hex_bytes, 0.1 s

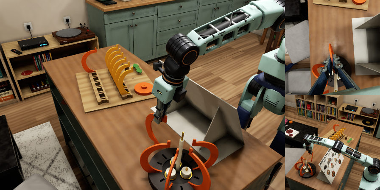R 60 513 589, -16 97 17, 71 -1 71, 5. Base. Camera 716, 0 58 82, 100 0 0

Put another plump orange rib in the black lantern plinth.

7747E68067D4810889FFF800800800
